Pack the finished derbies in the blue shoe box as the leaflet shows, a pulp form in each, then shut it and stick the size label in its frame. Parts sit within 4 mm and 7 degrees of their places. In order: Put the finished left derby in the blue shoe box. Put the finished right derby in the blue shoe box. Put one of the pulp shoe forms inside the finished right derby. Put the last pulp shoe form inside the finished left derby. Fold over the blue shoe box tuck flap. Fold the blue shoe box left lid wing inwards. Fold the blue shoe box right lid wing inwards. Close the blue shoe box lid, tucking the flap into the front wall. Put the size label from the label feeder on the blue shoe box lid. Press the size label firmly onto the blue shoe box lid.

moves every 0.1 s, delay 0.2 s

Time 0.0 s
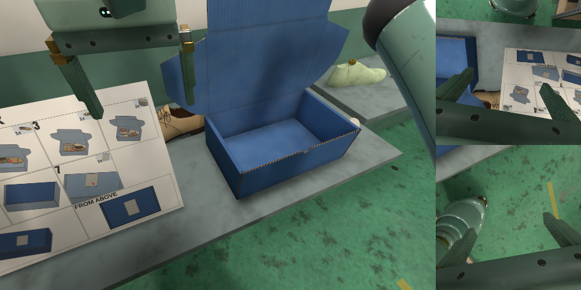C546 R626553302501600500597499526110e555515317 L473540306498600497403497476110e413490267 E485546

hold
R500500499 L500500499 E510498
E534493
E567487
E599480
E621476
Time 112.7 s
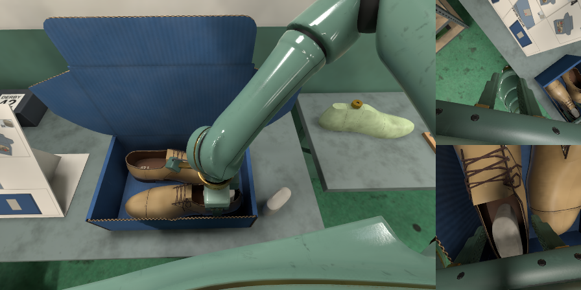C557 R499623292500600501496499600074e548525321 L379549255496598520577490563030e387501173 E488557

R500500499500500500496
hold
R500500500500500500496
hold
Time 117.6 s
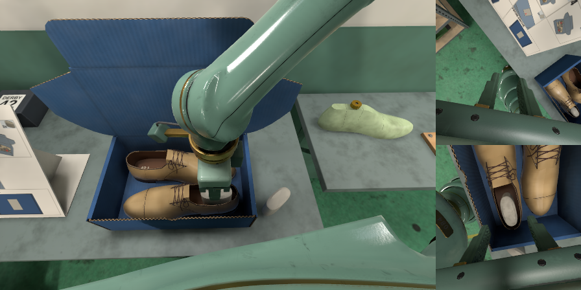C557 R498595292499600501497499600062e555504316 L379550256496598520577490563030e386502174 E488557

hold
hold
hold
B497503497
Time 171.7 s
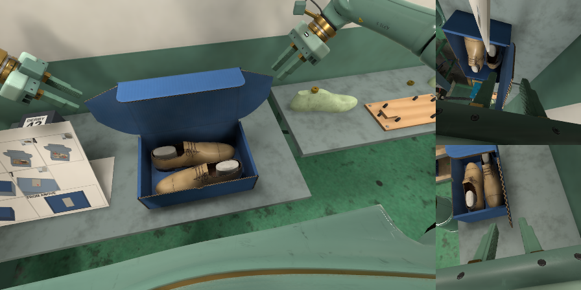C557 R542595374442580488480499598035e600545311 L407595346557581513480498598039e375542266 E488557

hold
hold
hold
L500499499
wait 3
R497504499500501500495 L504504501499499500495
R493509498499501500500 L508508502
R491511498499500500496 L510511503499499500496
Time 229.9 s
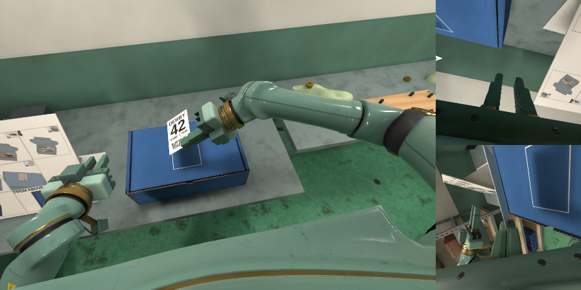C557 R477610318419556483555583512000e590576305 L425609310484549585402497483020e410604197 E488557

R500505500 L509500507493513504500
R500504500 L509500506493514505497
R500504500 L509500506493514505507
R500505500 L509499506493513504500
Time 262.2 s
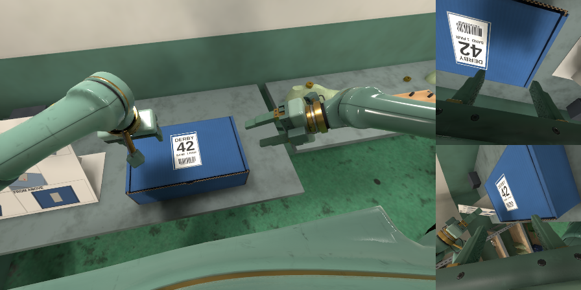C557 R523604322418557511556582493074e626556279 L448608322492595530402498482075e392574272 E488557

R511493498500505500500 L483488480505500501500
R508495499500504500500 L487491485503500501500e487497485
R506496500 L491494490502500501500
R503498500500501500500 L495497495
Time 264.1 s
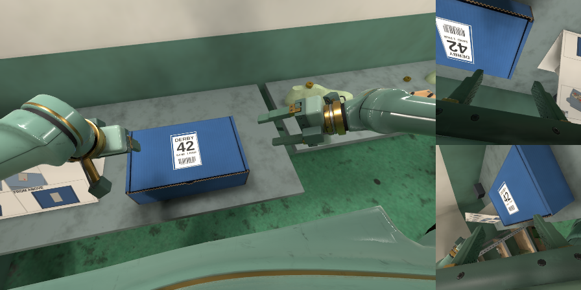C557 R529600322420557519555582487080e630547273 L439601310490592539402498480081e380570260 E488557

done
